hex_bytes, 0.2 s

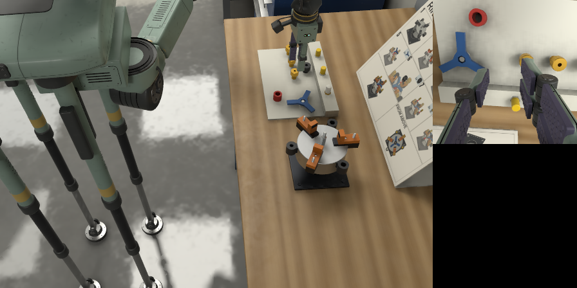R 200 897 992, 0 100 -1, -12 1 99, 37. Base. Camera 1009, -3 79 61, 100 4 0

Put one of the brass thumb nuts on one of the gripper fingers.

7DB9349207ED803770B0D800800800
